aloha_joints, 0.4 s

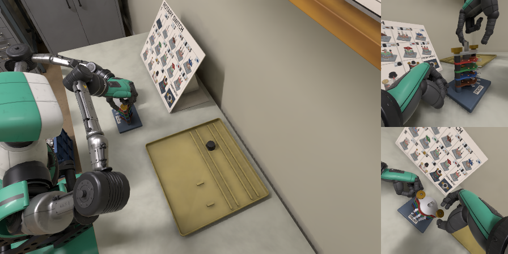R joints 152 26 -85 110 93 -89 75, 480 33 139, 0 0 -100, 98 19 0, 36, tips 15 21 124, 24 72 125, 6 72 125, -10 40 66, -21 39 60. L joints 106 89 -84 130 143 -20 -23, 516 128 22, 6 -74 -67, -78 38 -50, 0, tips 21 -44 80, 17 -47 124, 6 -43 74, -10 -40 67, -22 -39 60. Torso joints 48. Base. Camera 432 -577 806, 27 51 -82, 89 -45 2
[1.847, 1.551, -1.459, 2.262, 2.501, -0.353, -0.403, 0.00, 0.021, -0.044, 0.080, 0.017, -0.047, 0.124, 0.006, -0.043, 0.074, -0.010, -0.040, 0.067, -0.022, -0.039, 0.060, 2.650, 0.456, -1.478, 1.927, 1.616, -1.547, 1.316, 0.37, 0.015, 0.021, 0.124, 0.024, 0.072, 0.125, 0.006, 0.072, 0.125, -0.010, 0.040, 0.066, -0.021, 0.039, 0.060, 0.048, 0.000, 0.000, 0.000]

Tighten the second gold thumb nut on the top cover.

[1.839, 1.543, -1.467, 2.258, 2.493, -0.349, -0.406, 0.00, 0.021, -0.044, 0.081, 0.017, -0.047, 0.125, 0.006, -0.043, 0.074, -0.010, -0.040, 0.066, -0.022, -0.039, 0.060, 2.637, 0.457, -1.487, 1.940, 1.602, -1.538, 1.327, 0.37, 0.015, 0.022, 0.124, 0.023, 0.072, 0.126, 0.006, 0.072, 0.125, -0.010, 0.040, 0.066, -0.021, 0.039, 0.060, 0.048, 0.000, 0.000, 0.000]
